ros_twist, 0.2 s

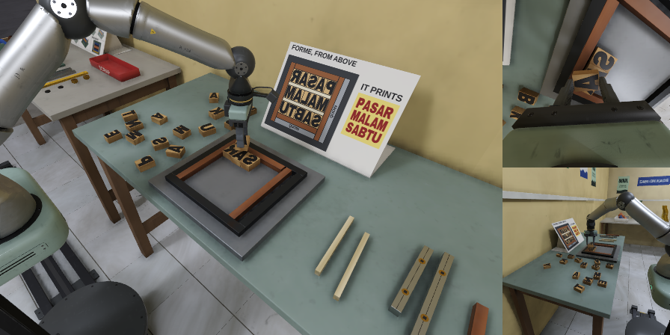R 615 -233 91, 1 0 -100, -83 -55 -1, 49. Base. Camera 113 -730 587, 55 51 -66, 67 -74 -1

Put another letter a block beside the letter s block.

twist: {linear: {x: -0.041, y: -0.205, z: -0.006}, angular: {x: 0.01, y: 0.00, z: -1.31}}
gripper: {position: 0.038}
cmd_vel: {linear: {x: 0.000, y: 0.000}, angular: {z: 0.00}}
